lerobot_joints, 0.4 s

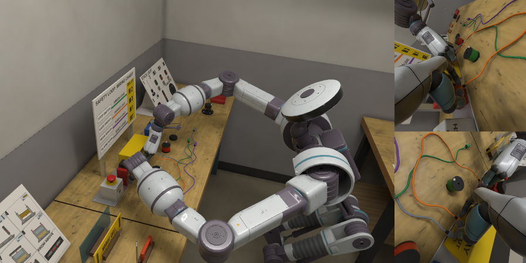R joints -41 146 73 89 91 -55 -38, 875 -95 848, 36 -36 -86, 12 93 -34, 3, tips 28 41 134, 28 73 135, 8 55 79. L joints 111 41 -70 85 100 -55 -68, 895 93 847, 44 -12 -89, 9 99 -9, 4, tips 25 -41 134, 28 -74 136, 9 -56 78. Torso joints 274. Base. Camera 511 1188 1838, 8 -84 -53, -99 -14 8
{"right_j1.pos": -41.5, "right_j2.pos": 146.2, "right_j3.pos": 73.0, "right_j4.pos": 89.4, "right_j5.pos": 91.1, "right_j6.pos": -54.6, "right_j7.pos": -37.5, "right_grip.pos": 2, "right_thumb_x.pos": 27.9, "right_thumb_y.pos": 41.4, "right_thumb_z.pos": 134.2, "right_index_x.pos": 27.7, "right_index_y.pos": 73.3, "right_index_z.pos": 135.5, "right_middle_x.pos": 8.5, "right_middle_y.pos": 55.4, "right_middle_z.pos": 78.5, "left_j1.pos": 110.6, "left_j2.pos": 40.5, "left_j3.pos": -69.6, "left_j4.pos": 85.1, "left_j5.pos": 100.0, "left_j6.pos": -54.9, "left_j7.pos": -67.5, "left_grip.pos": 3, "left_thumb_x.pos": 25.1, "left_thumb_y.pos": -41.1, "left_thumb_z.pos": 134.0, "left_index_x.pos": 27.6, "left_index_y.pos": -74.1, "left_index_z.pos": 136.4, "left_middle_x.pos": 8.5, "left_middle_y.pos": -56.2, "left_middle_z.pos": 78.4, "t1.pos": 273.5, "forward.pos": 0.0, "left.pos": 0.0, "turn_left.pos": 0.0}

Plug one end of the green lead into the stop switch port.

{"right_j1.pos": -36.5, "right_j2.pos": 140.5, "right_j3.pos": 73.1, "right_j4.pos": 99.9, "right_j5.pos": 85.6, "right_j6.pos": -57.0, "right_j7.pos": -22.6, "right_grip.pos": 9, "right_thumb_x.pos": 24.4, "right_thumb_y.pos": 34.6, "right_thumb_z.pos": 133.2, "right_index_x.pos": 25.3, "right_index_y.pos": 81.5, "right_index_z.pos": 135.5, "right_middle_x.pos": 8.5, "right_middle_y.pos": 52.9, "right_middle_z.pos": 89.1, "left_j1.pos": 114.2, "left_j2.pos": 44.5, "left_j3.pos": -72.5, "left_j4.pos": 93.6, "left_j5.pos": 92.5, "left_j6.pos": -52.2, "left_j7.pos": -50.5, "left_grip.pos": 6, "left_thumb_x.pos": 24.1, "left_thumb_y.pos": -38.7, "left_thumb_z.pos": 133.0, "left_index_x.pos": 26.6, "left_index_y.pos": -77.9, "left_index_z.pos": 135.1, "left_middle_x.pos": 8.5, "left_middle_y.pos": -55.1, "left_middle_z.pos": 88.3, "t1.pos": 276.9, "forward.pos": -0.1, "left.pos": 0.0, "turn_left.pos": 0.0}
